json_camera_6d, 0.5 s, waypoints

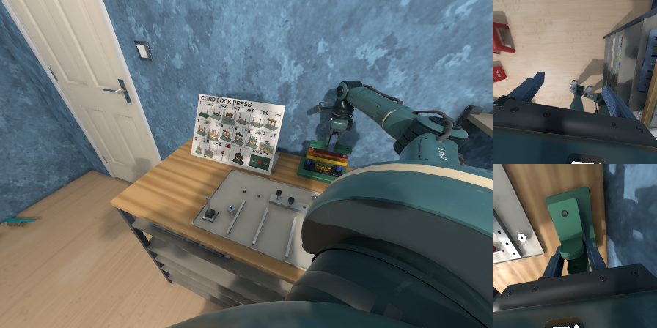R 337 -76 718, 0 79 62, 38 -57 73, 40. L -448 244 143, -14 71 69, 62 -48 62, 110. Base. Head -42 38. Camera 1356, 0 -79 -62
{"right": {"position": [0.337, -0.076, 0.718], "rotation": [-0.926, -0.232, 0.299, 0.378, -0.573, 0.727], "gripper": 0.040}, "left": {"position": [-0.448, 0.244, 0.143], "rotation": [-0.774, -0.512, 0.373, 0.619, -0.484, 0.619], "gripper": 0.110}, "base": [0.000, 0.000, 0.000], "head": [-0.734, 0.666]}

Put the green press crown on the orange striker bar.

{"right": {"position": [0.336, -0.066, 0.724], "rotation": [-0.926, -0.231, 0.300, 0.378, -0.573, 0.727], "gripper": 0.000}, "left": {"position": [-0.448, 0.244, 0.142], "rotation": [-0.774, -0.512, 0.373, 0.619, -0.485, 0.618], "gripper": 0.110}, "base": [0.000, 0.000, 0.000], "head": [-0.732, 0.666]}
